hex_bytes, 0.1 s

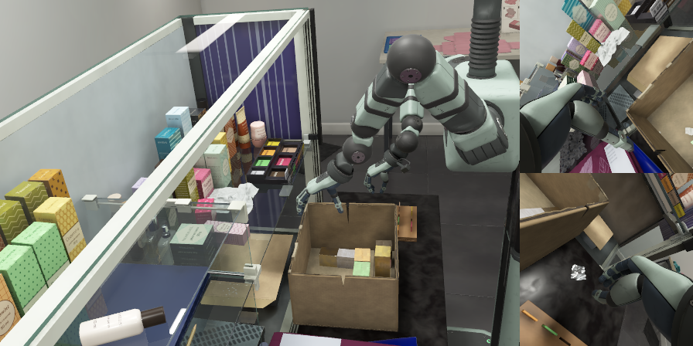R 298 929 1555, 1 100 0, -97 1 25, 16, tips 13 25 105, 17 54 106, 4 54 105, -11 55 102. L 76 724 1147, -1 100 0, 97 1 -24, 81, tips 13 10 103, 18 -89 104, 3 -89 105, -11 -90 102. Base. Camera 1093, -5 46 88, 99 11 0

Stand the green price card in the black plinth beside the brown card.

7DB76A86B800800800CB8800800800800800800800800800800800800800800800800800800000800800800800800800800800800800800800800800800
